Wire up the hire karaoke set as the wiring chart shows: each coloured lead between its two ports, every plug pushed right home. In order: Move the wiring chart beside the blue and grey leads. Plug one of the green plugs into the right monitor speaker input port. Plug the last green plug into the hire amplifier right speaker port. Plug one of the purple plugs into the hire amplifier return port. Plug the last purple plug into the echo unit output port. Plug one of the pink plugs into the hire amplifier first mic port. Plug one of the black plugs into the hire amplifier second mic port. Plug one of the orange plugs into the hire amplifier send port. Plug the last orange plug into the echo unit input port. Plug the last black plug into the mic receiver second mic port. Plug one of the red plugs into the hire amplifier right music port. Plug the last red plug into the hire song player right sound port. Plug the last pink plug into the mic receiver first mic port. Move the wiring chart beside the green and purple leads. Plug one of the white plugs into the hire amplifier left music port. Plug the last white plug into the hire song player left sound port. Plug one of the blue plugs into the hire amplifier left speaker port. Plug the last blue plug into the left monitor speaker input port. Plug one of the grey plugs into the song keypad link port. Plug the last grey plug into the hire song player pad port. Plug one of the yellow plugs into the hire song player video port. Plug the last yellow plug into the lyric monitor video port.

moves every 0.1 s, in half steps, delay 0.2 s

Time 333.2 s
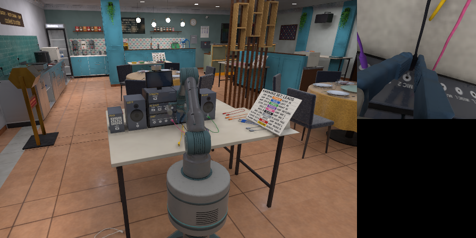C521 R501668668491597524406500466010e515556571

R497496508
R496498511
R498498512500500500500
R498498512
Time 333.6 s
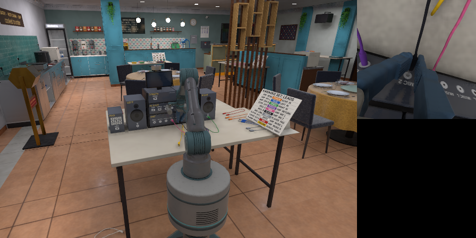C521 R500668670491597524406500465010e515557573

R498498512
R495496513
R495496513
R496496511
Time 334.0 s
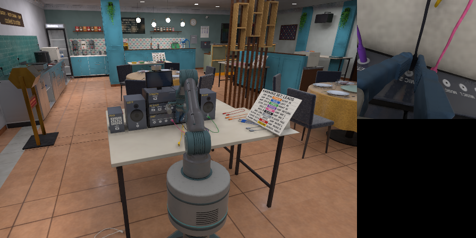C521 R499668673491597523406500465010e515559574

R496496511
hold
hold
hold
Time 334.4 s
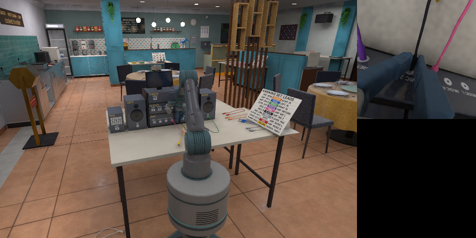C521 R499668674491597523406500465010e514561576

hold
hold
hold
hold
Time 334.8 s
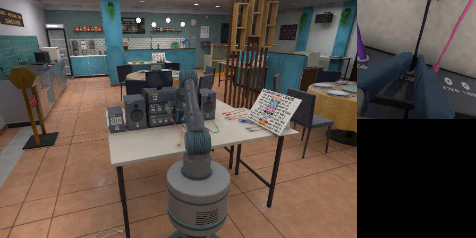C521 R499668674491597523406500465010e514561576

hold
R498496506
R497498508
R497498509
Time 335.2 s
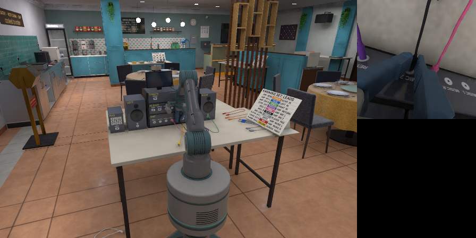C521 R499668674491597523406500465010e514561576

R497498509
R497498509
R497498509
R497498509
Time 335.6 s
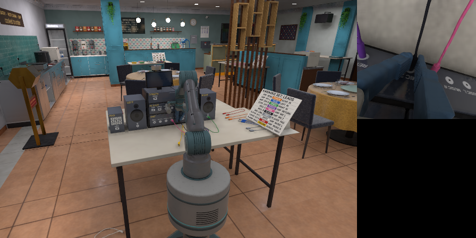C521 R498668675491597523406500465010e514561576

hold
R497498508
hold
hold
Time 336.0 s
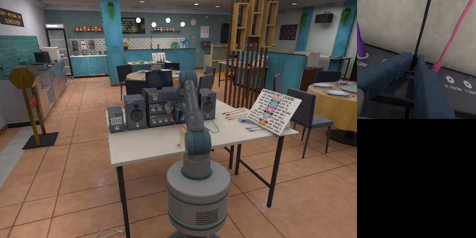C521 R498668676491597523406500466010e514562577

R498498506
R499498502
R501498498
R501496496
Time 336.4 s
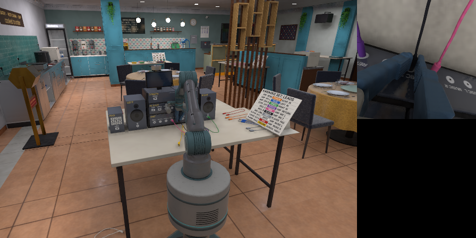C521 R498668676491597523406500466010e514562577

hold
R501496496
hold
hold
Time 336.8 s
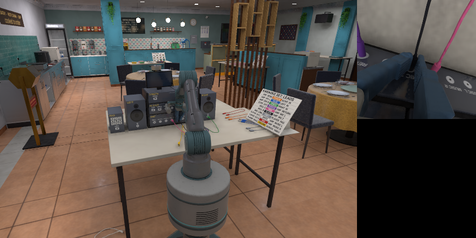C521 R498668676491597524406500465010e514561576

hold
R501496496500500500514
R501496496500500500511
hold
hold
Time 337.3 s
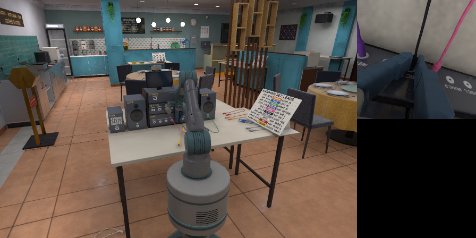C521 R498668676491597524406500465010e514561576

R501498498
hold
R500498496
R500494494
R499486491
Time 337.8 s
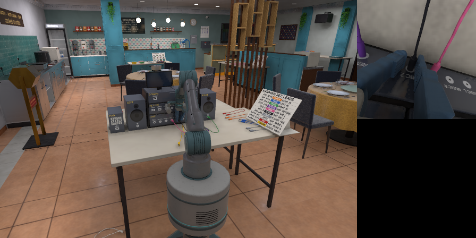C521 R498668676491597524406500465021e514561576

R502476488
R506470485
R504478489
hold
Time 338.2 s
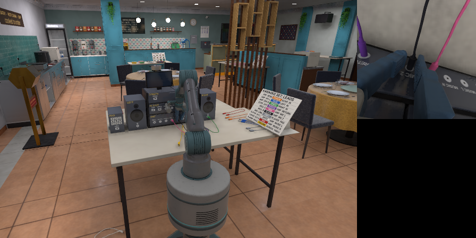C521 R498666674491597524406500465021e514559574

hold
hold
R500478494
R500456487
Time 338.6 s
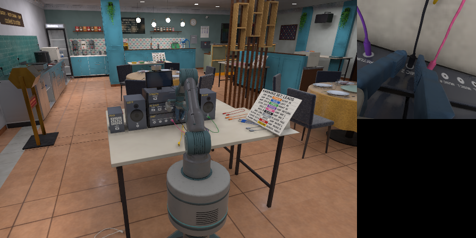C521 R499663673491597524406500465021e514558573

R504432478
R506424468498498499500
R505424459497494501500
R501432451495490502500
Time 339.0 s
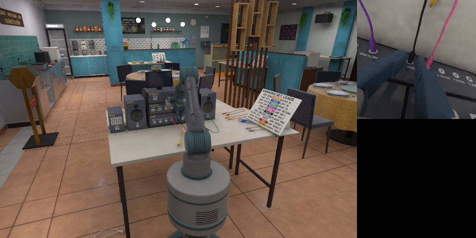C521 R499656671491597524406500465021e515554569

R498438444493486502500
R496442436493484501500
R494446430493484501500
R494446429490484502493
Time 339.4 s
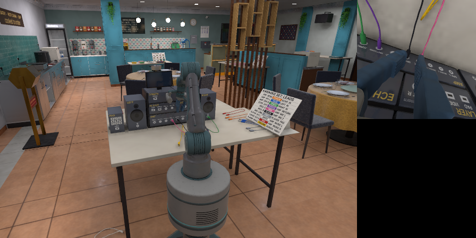C521 R500641661489597521409498459021e517546559

R495444430490482502500
R495444434491480500500
R493446440493476500500
R489452446491472499500
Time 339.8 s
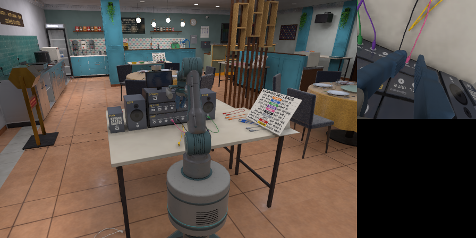C521 R499630647486598514414495449019e518539547

R489454452491470499500
R491454453491470498500
R492458457493472499500
R495464462494476497500
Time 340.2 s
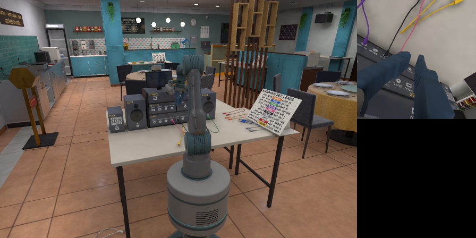C521 R497620636484599506425492434014e518536540

R496472470496482499500
R497480479496486498500
R498490488
R499496496
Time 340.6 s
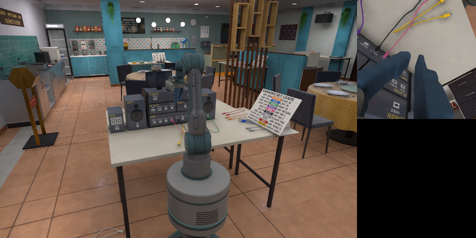C521 R496612628485599500438491422014e518534535

hold
hold
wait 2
R502498499
hold
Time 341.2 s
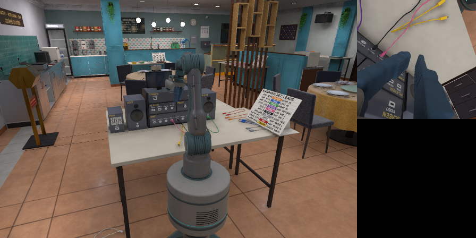C521 R495611627486599498440490420014e518534535

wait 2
B500499500
B501494500
B502486500
B503478500
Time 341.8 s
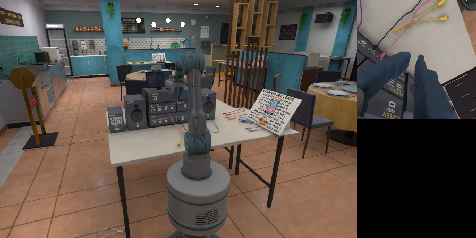C521 R495611627486599498440490420014e518534535

B503470500
B504463500
B505457499
B506451499
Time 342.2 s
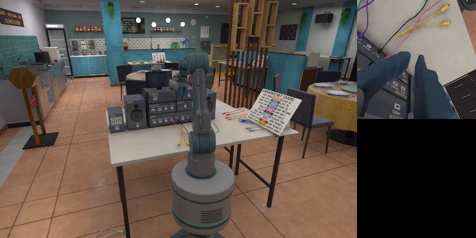C521 R503611630486599498440490420014e526534538

B507445500
B507440500
B508436499
B508432499
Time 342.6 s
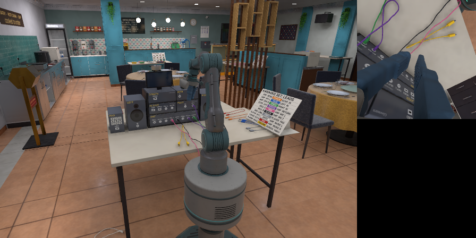C521 R523611636486599498440490420014e546534544

B508429500
B508427500
B509426499
B509426499
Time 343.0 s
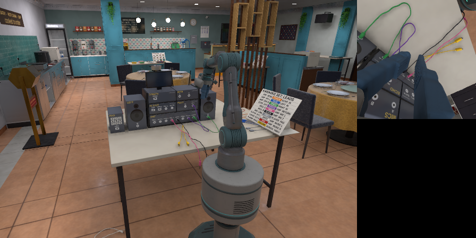C521 R550611645486599498440490420014e572534553

B509427499
B509428499
B508430500
B508432500
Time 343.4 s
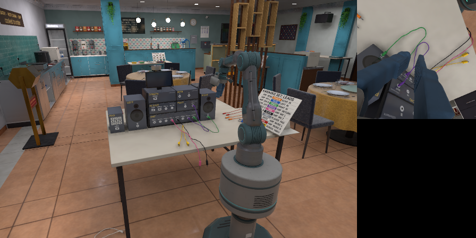C521 R580611655485599498440490421014e602534563

B508436499
B507441499
B506447500
B506452500
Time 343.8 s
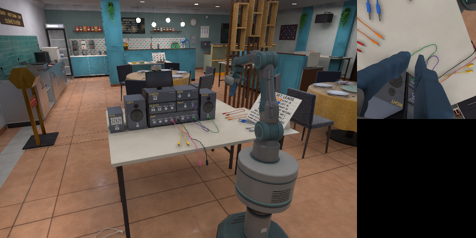C521 R608611664485599498440490421014e630534572

B505458500
B504465500
B503472500
B503479499
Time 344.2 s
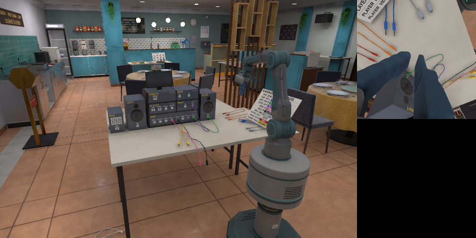C521 R628611671485599498440490421014e649534579

B502487500
hold
hold
hold
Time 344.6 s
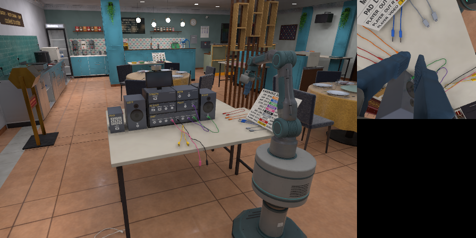C521 R637611674485599498440490421014e658534582

hold
hold
R494508505498492501500
R489520512497484505500
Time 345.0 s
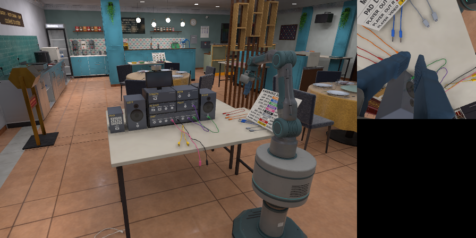C521 R636611674485599498440490421014e658534582

R483532521493478508500
R484538522494472509500
R481544522492470510500
R483544522493470511500
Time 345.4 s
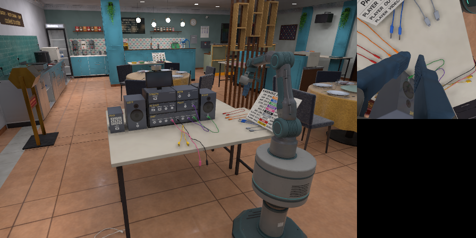C521 R634615677483598494448486416014e658536588

R482544526492470511500
R479542525494468510500
R478542524493468509500
R478542522493470511500
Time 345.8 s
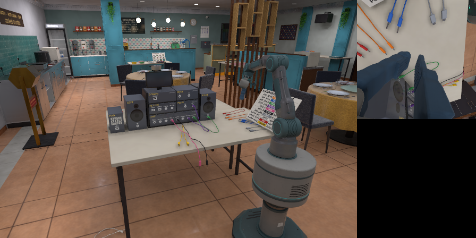C521 R630625682478596484470478407014e656543600

R481542522493470510500
R485542524492470510500
R482544526494468509500
R481544527493468509500
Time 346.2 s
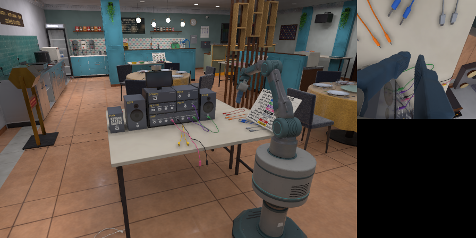C521 R626634688476593473494471405014e654552613

R480544526493470511500
R483544526492470510500
R483546526494472510500
R484550523495476508500
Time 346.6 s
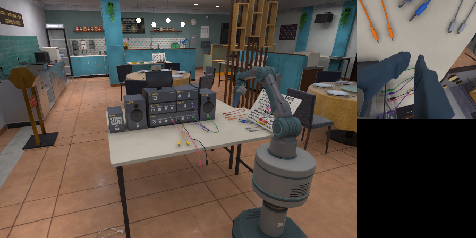C521 R622644694477590462518466408014e651565626

R487558525495482505500
R490562527497486504500
R491564525
R492556521500498502500
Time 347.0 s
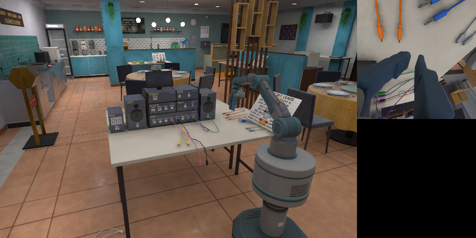C521 R619655700480587454536463414014e648581637

R493544515
R496530511
R497514505
hold
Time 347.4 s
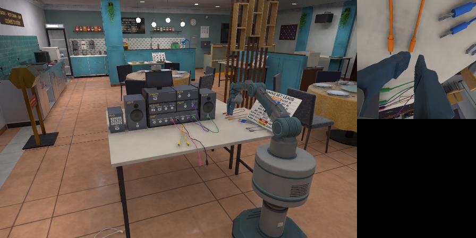C521 R617668705480586453540463416014e646595643

hold
hold
hold
hold
hold
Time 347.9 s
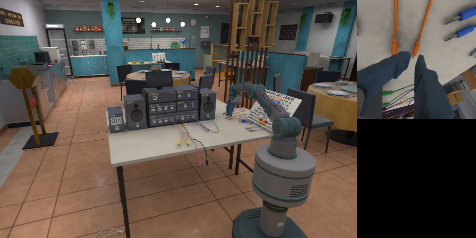C521 R617670706480586453539463416014e646598644

R503496497
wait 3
R501504494
R502510492
R504516491
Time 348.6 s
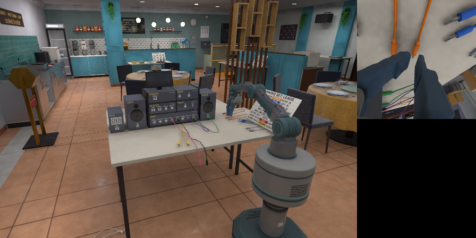C521 R617669706480586453539463416014e646597644

R504518491
R504520489
R504516491502500500496
R504512493
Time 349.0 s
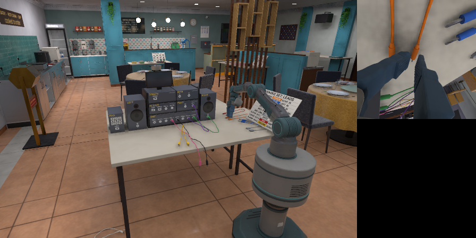C521 R617673705480586453539463416014e646596643

R503506495
R501504496
R498504498
R498504498
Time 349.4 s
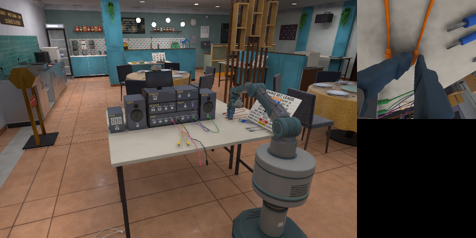C521 R618676703480586453539464416010e647595643

R498502498
R501502496
hold
hold
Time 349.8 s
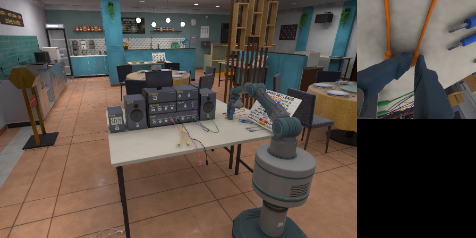C521 R618677703480586454539464416010e646595643

R501502496500502500503
R501502496500502500503
R501502496500500500503
R501502496500500500503
R500504498500500500496
hold
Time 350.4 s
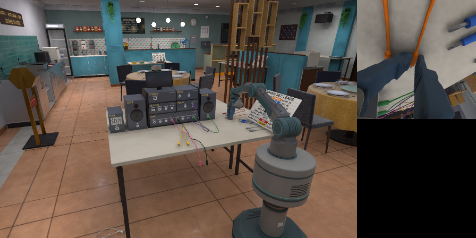C521 R618677703480586454539464415012e647595643

R500504498500500500488
R500502498
hold
hold
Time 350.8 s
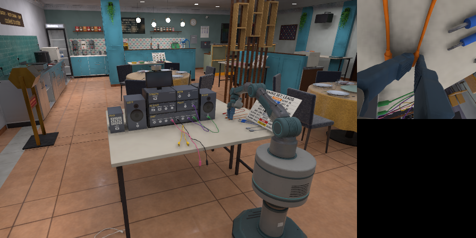C521 R618677703480586454539464415007e647595643

R500500498
R500496498
R500494498
R498494498
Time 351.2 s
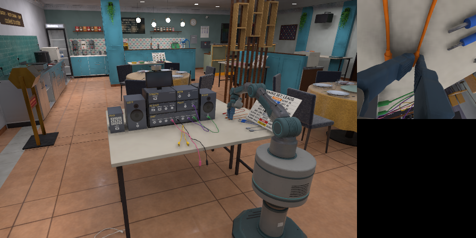C521 R618677703480586453539463415006e647595643

R499488496
R499486496
R501490496
hold
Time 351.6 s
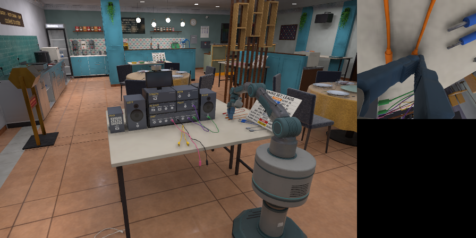C521 R618676703480586454539464415000e647594643

R500496498
hold
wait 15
R502500498503498495514
R504502499504496489500
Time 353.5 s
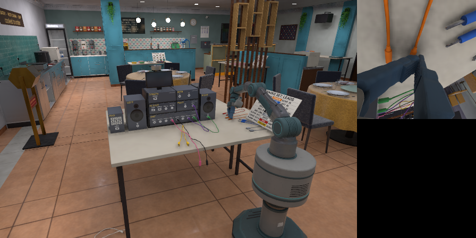C521 R618675703480586454539464415000e647594643

R506502499508496483500
R508504500509496479500
R509502498509494480500
R509504498509494482500
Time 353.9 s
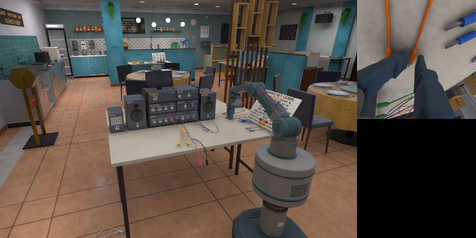C521 R619676704487589456538463415014e645593642

R508502500508496486500
R504500499505498489496
R502502499
R502504499
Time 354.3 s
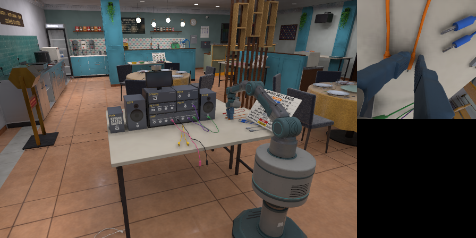C521 R620677704500592461536464414014e641590640

R502504499
hold
R501500496
hold
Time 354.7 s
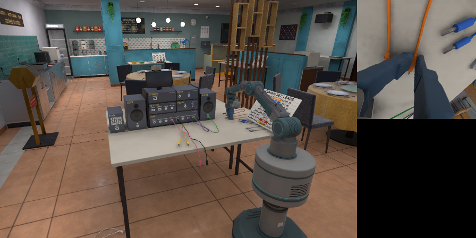C521 R621678704502592462535464414010e641591640

hold
R501500496500500500503
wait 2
R501502496500500500495
hold
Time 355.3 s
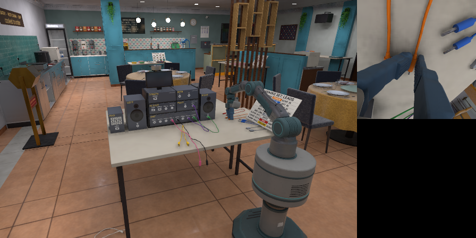C521 R621678704503593462535464414013e641590640

hold
hold
hold
hold
